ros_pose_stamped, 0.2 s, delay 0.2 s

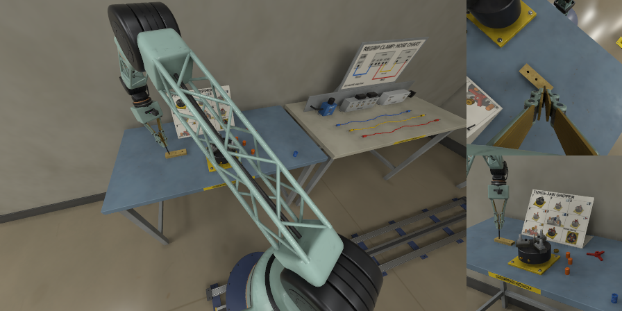R 828 421 93, -21 -10 -97, -57 82 4, 5. Camera 56 190 745, 65 -17 -74, -26 -97 0
pose: {position: {x: 0.8281, y: 0.4213, z: 0.0935}, orientation: {x: 0.298, y: -0.947, z: 0.016, w: 0.117}}
gripper: {position: 0.0053}

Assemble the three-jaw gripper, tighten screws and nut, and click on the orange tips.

pose: {position: {x: 0.8268, y: 0.4206, z: 0.0954}, orientation: {x: 0.302, y: -0.947, z: 0.017, w: 0.108}}
gripper: {position: 0.0002}
